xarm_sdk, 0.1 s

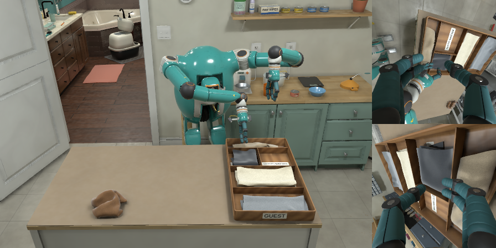R 535 95 899, 66 -9 -74, -73 16 -67, 30, tips 0 -24 145, 12 23 147, -12 23 147. L 476 259 1106, 25 -7 -96, 97 -4 26, 39, tips 0 29 146, 12 -28 147, -12 -28 147. Base. Camera 2030 -469 1878, -86 14 -48, 18 98 -3
right.set_servo_cartesian([535.4, 95.0, 899.0, -138.2, 2.1, -100.3])
right.set_gripper_position(200)
right.move_thumb(0.0, -24.2, 145.3)
right.move_index(11.5, 22.6, 146.6)
right.move_middle(-11.5, 22.6, 146.8)
left.set_servo_cartesian([476.3, 259.4, 1105.7, 165.0, 3.5, 86.8])
left.set_gripper_position(263)
left.move_thumb(0.0, 28.6, 145.6)
left.move_index(11.5, -27.6, 146.9)
left.move_middle(-11.5, -27.6, 146.7)
base.move(0.0, 0.0, 0.0)

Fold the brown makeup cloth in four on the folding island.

right.set_servo_cartesian([533.9, 88.2, 920.6, -141.8, 2.4, -100.4])
right.set_gripper_position(241)
right.move_thumb(0.0, -28.1, 145.3)
right.move_index(11.5, 26.6, 146.6)
right.move_middle(-11.5, 26.6, 146.8)
left.set_gripper_position(265)
left.move_thumb(0.0, 28.1, 145.5)
left.move_index(11.5, -27.8, 146.9)
left.move_middle(-11.5, -27.7, 146.6)
